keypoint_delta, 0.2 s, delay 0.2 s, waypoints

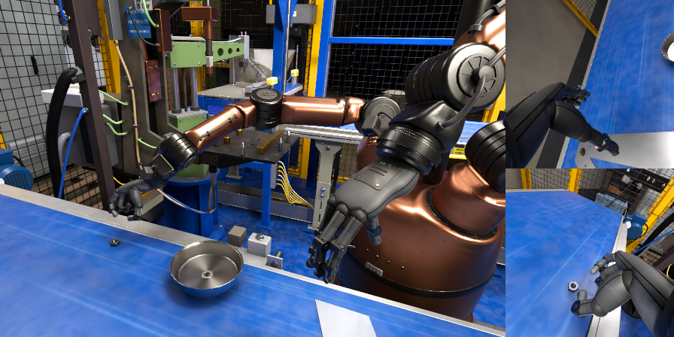R -306 400 627, -19 87 -45, -92 0 39, 21, tips 14 16 90, 14 63 92, 5 36 62, -8 34 55. L 117 224 296, 0 100 0, 86 0 50, 81, tips 13 10 103, 18 -89 104, 3 -89 105, -11 -90 102. Camera 463, 1 38 92, 100 -2 0

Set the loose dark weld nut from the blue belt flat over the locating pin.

R489522504498500499498500500t500500500m500500498r500500499 L501499499
